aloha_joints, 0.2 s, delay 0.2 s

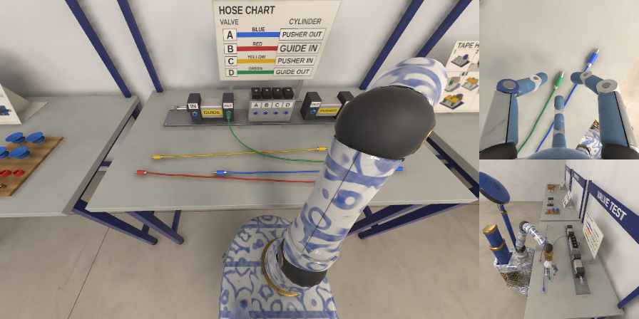R joints 3 16 -44 92 0 61 134, 410 -351 87, 5 -33 -94, -100 -3 -4, 44, tips 0 -30 147, 26 15 147, -26 15 147. Torso joints 338. Base. Head 0 53. Camera 15 151 505, 61 0 -79, 0 -100 0
[0.047, 0.283, -0.774, 1.604, -0.003, 1.058, 2.343, 0.31, 0.000, -0.030, 0.147, 0.026, 0.015, 0.147, -0.026, 0.015, 0.147, 0.338, 0.000, 0.000, 0.000, 0.001, 0.918]

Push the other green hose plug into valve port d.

[0.025, 0.266, -0.778, 1.733, -0.022, 0.946, 2.365, 0.23, 0.000, -0.023, 0.146, 0.019, 0.011, 0.146, -0.019, 0.012, 0.145, 0.338, 0.000, 0.000, 0.000, 0.000, 0.918]
